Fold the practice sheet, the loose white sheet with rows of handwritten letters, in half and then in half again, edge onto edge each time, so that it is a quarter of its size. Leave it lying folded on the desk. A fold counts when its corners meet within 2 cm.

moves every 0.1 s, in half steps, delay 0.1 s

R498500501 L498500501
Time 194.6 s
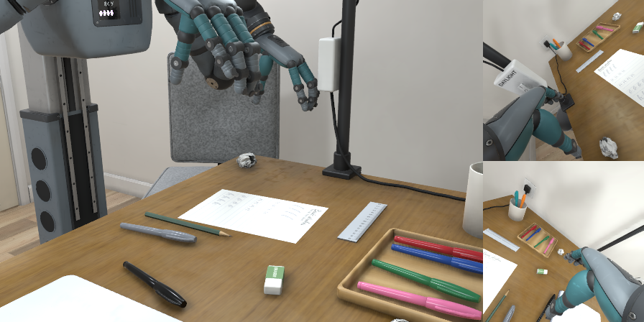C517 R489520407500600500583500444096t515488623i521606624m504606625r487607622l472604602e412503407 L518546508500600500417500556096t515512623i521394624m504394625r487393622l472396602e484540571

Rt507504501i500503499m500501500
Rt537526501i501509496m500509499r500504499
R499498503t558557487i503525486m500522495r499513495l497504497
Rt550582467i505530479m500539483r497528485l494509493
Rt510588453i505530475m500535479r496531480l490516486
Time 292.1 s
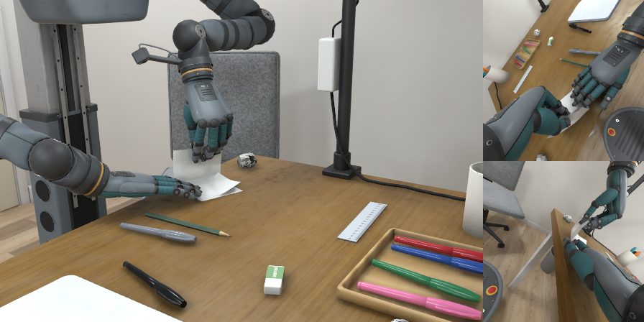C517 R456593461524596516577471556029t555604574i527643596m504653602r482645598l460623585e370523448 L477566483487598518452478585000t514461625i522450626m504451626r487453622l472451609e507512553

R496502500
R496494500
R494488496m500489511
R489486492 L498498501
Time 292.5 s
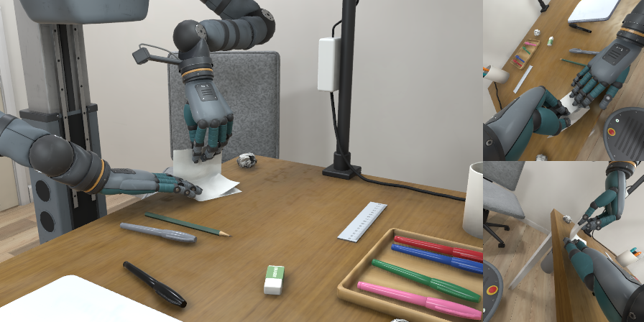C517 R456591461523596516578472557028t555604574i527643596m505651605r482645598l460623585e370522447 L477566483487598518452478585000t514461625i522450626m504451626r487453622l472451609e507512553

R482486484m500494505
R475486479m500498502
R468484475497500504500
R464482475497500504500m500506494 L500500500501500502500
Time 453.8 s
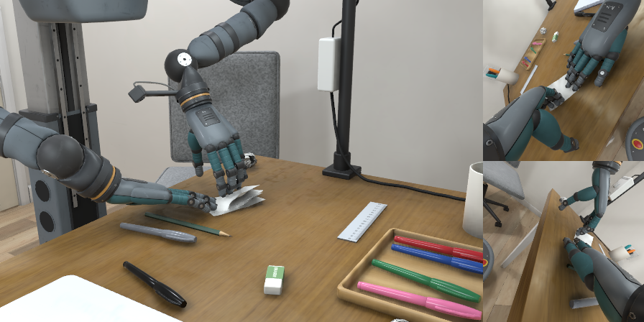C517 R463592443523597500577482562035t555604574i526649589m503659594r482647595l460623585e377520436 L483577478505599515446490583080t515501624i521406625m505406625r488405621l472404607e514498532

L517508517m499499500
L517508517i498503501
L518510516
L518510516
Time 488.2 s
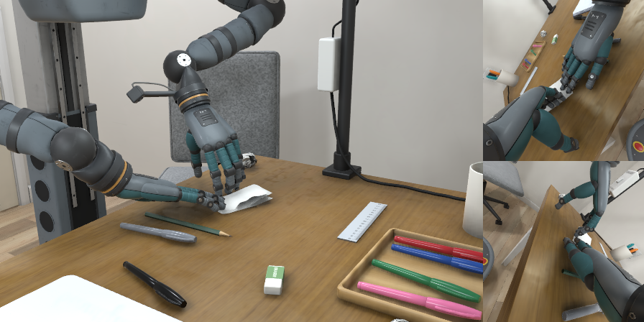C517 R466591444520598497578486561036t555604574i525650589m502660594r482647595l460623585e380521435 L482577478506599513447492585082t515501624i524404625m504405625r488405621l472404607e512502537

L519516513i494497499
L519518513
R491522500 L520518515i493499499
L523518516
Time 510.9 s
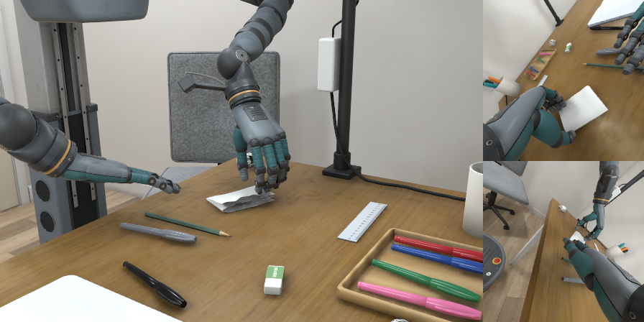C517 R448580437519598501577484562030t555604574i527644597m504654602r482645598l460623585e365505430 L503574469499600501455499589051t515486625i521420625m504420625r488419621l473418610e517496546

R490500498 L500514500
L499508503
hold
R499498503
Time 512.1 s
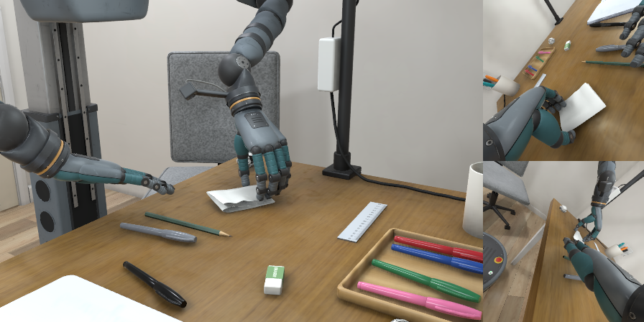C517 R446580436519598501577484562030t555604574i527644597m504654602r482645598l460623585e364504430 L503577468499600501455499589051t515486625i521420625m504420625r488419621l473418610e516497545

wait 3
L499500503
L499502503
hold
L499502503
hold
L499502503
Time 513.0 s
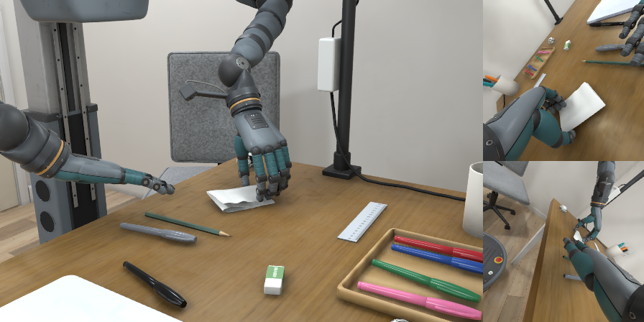C517 R446580436519598501577484562030t555604574i527644597m504654602r482645598l460623585e364504430 L503577468500600501455499589051t515486625i521420625m504420625r488419621l473418610e516497545

hold
hold
hold
Li500506500m500506500r500506500l499503500
Li500507500m500507500r500507500l499504500
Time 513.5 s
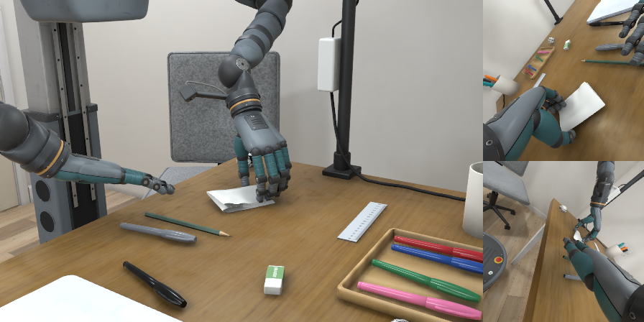C517 R446580436519598501577484562030t555604574i527644597m504654602r482645598l460623585e364504430 L503578468500600501455499589051t515486625i521421625m504420625r488420621l473418610e516497545

Ll500504500
Ll500504500
Ll501503500
hold
hold
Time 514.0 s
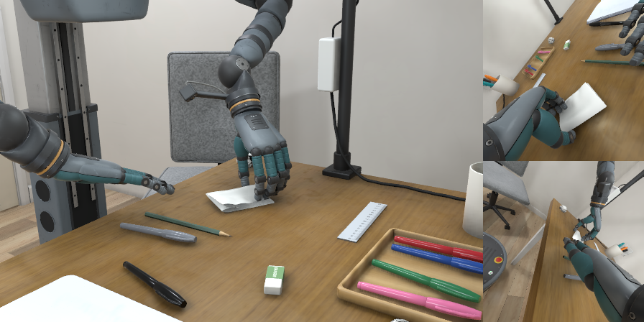C517 R446580436519598501577484562030t555604574i527644597m504654602r482645598l460623585e364504430 L503578468499600501455499589045t515487625i521427625m504427625r488426621l473424610e516497545

hold
hold
hold
L500502500
hold
L499502503
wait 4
Li500506501m500507501r499507501l500509500
hold
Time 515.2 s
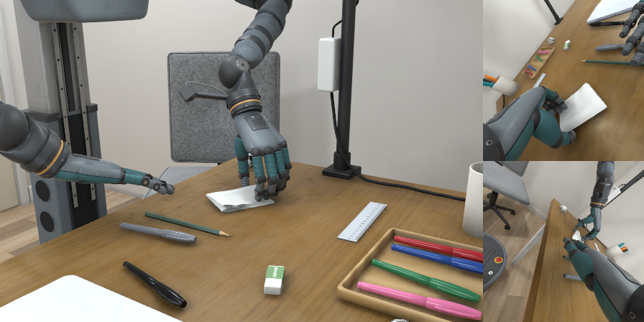C517 R446580436519598501577484562030t555604574i527644597m504654602r482645598l460623585e364504430 L503578468500600501455499589045t515487625i521427625m504428625r488426621l473424610e516498545

Li500507500m500507500r500507500
Lm500505499r501505499
hold
hold
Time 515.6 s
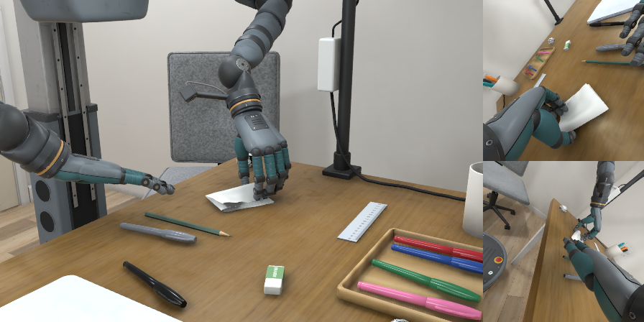C517 R446580436519598501577484562030t555604574i527644597m504654602r482645598l460623585e364504430 L503578468500600500455500589039t515487625i521434626m504434626r487434622l473433610e516498545

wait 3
L498500505
L498498505
L499496503
L501494502
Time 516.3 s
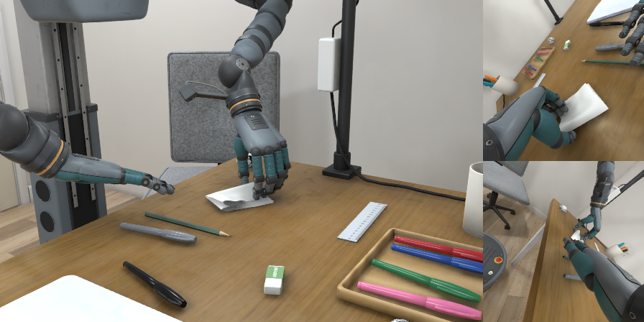C517 R446580436519598501577484562030t555604574i527644597m504654602r482645598l460623585e364504430 L503578468500600501455499589038t515487625i521434626m504436625r488436621l473433610e516497545

L501494502
hold
hold
hold
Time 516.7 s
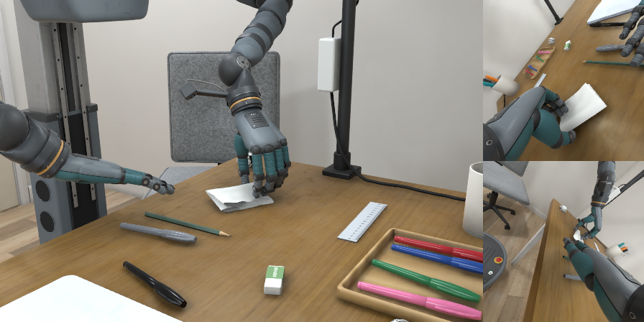C517 R446580436519598501577484562030t555604574i527644597m504654602r482645598l460623585e364504430 L503577469499600501455499589037t515487625i521435626m504436625r488436621l473433610e516497545

L497492504t500495500i500489500m500488500r500489500l500490500
L497486504t500501500i500484500m500486500r500486501l500487500
L497482504t500507500i500480500m500481500r500480500l499479499
L498480505t500514500i500482500m500483500r500485501l500482498
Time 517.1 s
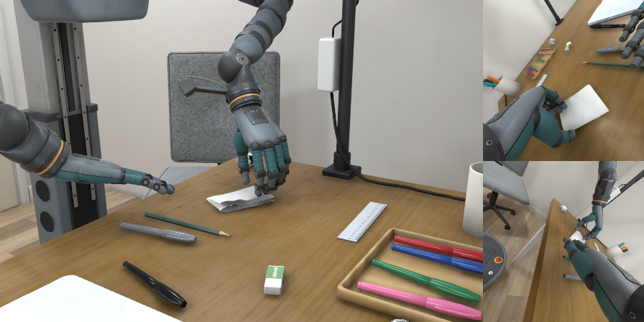C517 R446580436519598501577484562030t555604574i527644597m504654602r482645598l460623585e364504430 L503575469500600501455499589047t515486625i521423626m504424625r488425622l473423610e517496545

L501478506t500513500i500486500m500484500r500484500l500486497
L503476507r500489500
L506478508l500496499
L507482510l500499500
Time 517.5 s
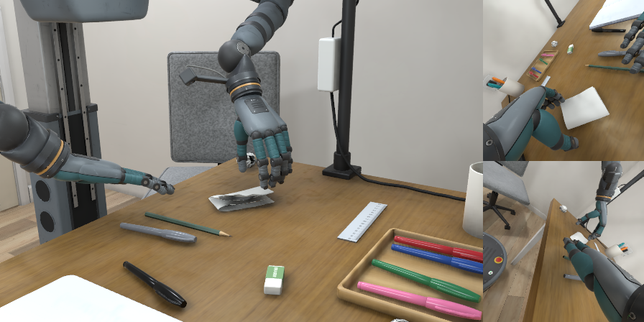C517 R446580436519598501577484562030t555604574i527644597m504654602r482645598l460623585e364504430 L503571469500600501455499589077t515499625i521407626m504407626r488408622l472406607e518494547

L509486514502500499500l500499500
L509490515505500497500
L508494518507502497500
L509494520509502496500
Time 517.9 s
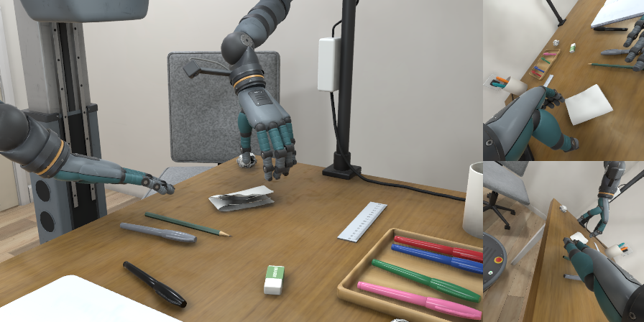C517 R446580436519598501577484562030t555604574i527644597m504654602r482645598l460623585e364504430 L505567472501600503455497589080t515500625i521406626m504406626r488405622l472405607e519491549

L508494521509500496500
L508496521508502494500e505484497
L509498520506502495500
L508498516505500497500
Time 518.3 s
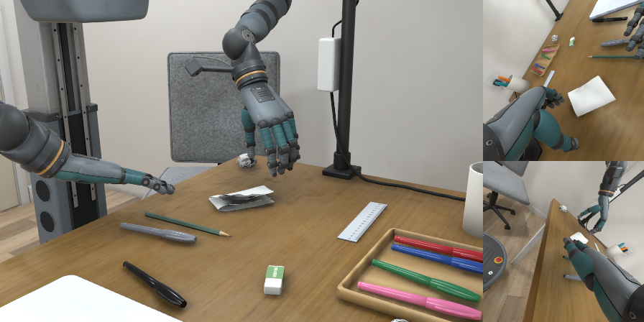C517 R446580436519598501577484562030t555604574i527644597m504654602r482645598l460623585e364504430 L508566477505599510456493590080t515500625i521406626m504406626r488405622l472405607e520488550

L503500512
L501500506502500499500
hold
hold
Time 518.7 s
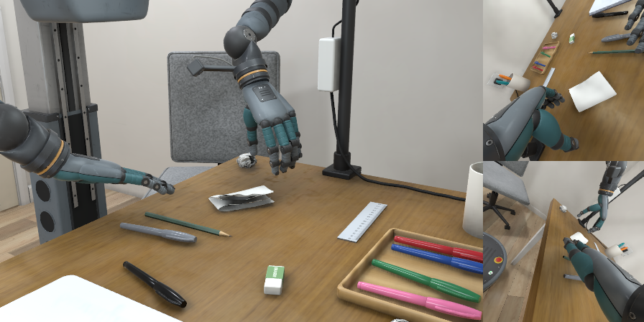C517 R446580436519598501577484562030t555604574i527644597m504654602r482645598l460623585e364504430 L509566478505599512456492589080t515500625i521406626m504406626r488405622l472405607e520487550

R504498509500502500500 L492500502502502499500
R510498517501504502500 L486500504502506499500
R514498520501504502500 L483500506501508497500
R512498521501504502500 L482502504501508497500
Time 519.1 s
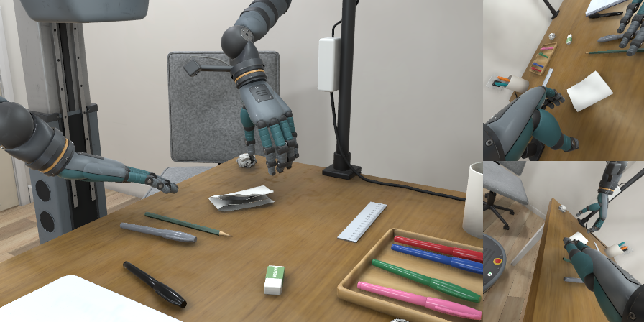C517 R448580438518598501578485560030t555604574i527644597m504654602r482645598l460623585e364504429 L507566479507599513459491591080t515500625i521406626m504406626r488405622l472405607e520487550

R514500520500506500500 L479502503502508499500
R516500519500506500500 L479502503502508499500
R516498519501506502500 L479504503501508497500
R516498519501506502500 L478504504501508497500
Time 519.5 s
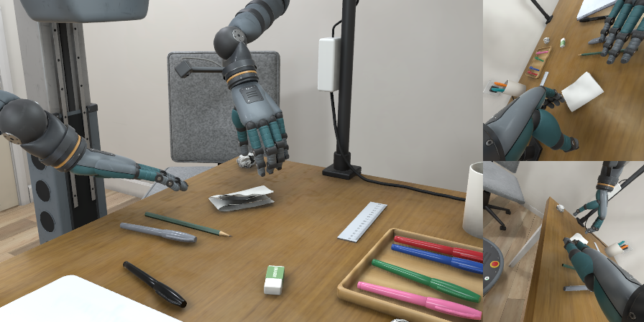C517 R451580442517598501581485557030t555604574i527644597m504654602r482645598l460623585e366506430 L503567479509599514464490593080t515500625i521406626m504406626r488405622l472405607e520488549

R517500518501506502500 L478504504501508497500
R517500518501506502500 L477504502501506497500
R517500518501506502500 L475504503503504496500
R519500517500506500500 L474504501
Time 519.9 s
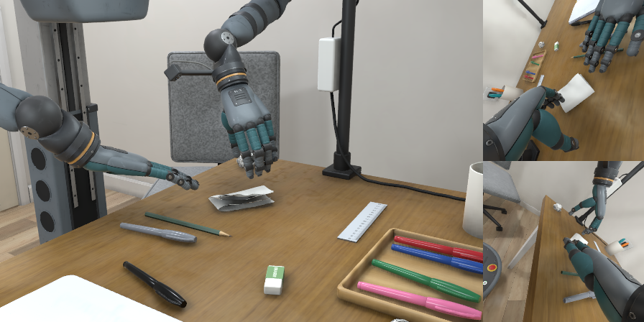C517 R455580446516599501584486553030t555604574i527644597m504654602r482645598l460623585e367510432 L498568479512598514469490594080t515500625i521406626m504406626r488405622l472405607e519490547

R521502517500504500500 L474504501503502496500
R521502517503502501500 L472504502
R523504516 L472506502501500497500e493510477
R525506515503502501500 L474506501501498497500
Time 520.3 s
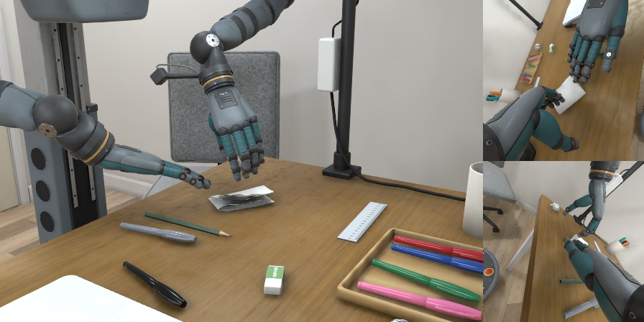C517 R460581449515599502585486551030t555604574i527644597m504654602r482645598l460623585e370514435 L492569479514598516469489595080t515500625i521406626m504406626r488405622l472405607e518493544

R523508511 L478506499501498497500
R522508509501500502500 L482508500
R518510505501498502500 L487508500502500499500
R512512503 L488508499
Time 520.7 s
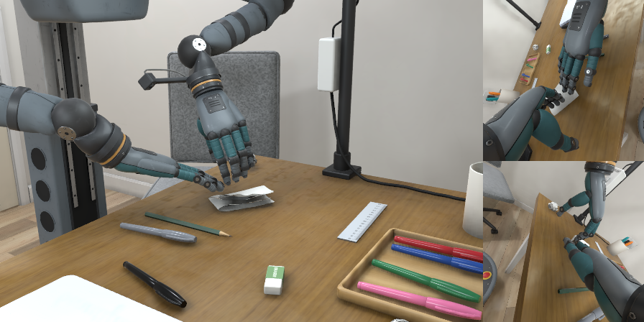C517 R465583451514599503586487550030t555604574i527644597m504654602r482645598l460623585e375519437 L488571479515597517468489594080t515500625i521406626m504406626r488405622l472405607e517495540

R507514501 L491510500
R503516501e510502498 L494514501
R500516500 L496516502
R498516501 L498514501
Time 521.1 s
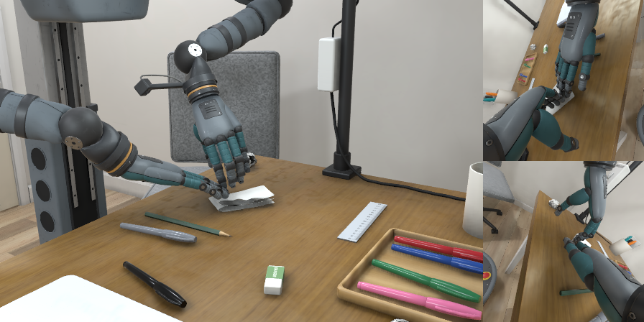C517 R466586451513599503585487550030t555604574i527644597m504654602r482645598l460623585e378521437 L486573479515597517468488594080t515500625i521406626m504406626r488405622l472405607e515497538

R499510503 L498510501
R498504501
hold
hold
R498498501496500497500
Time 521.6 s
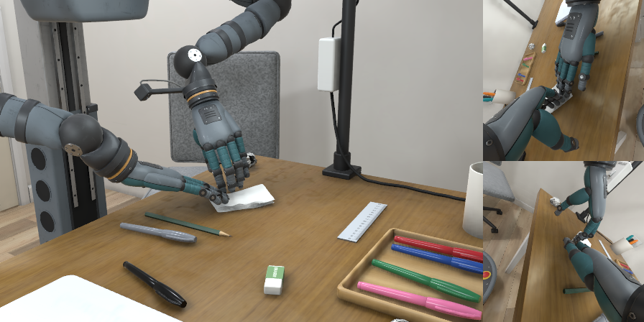C517 R466588451514599503585487550030t555604574i527644597m504654602r482645598l460623585e378521438 L486575479515597517468488594080t515500625i521406626m504406626r488405622l472405607e515499538

R500498500494500496500
R501498502491500495500
R503498501490500493500
R501498502490500493500
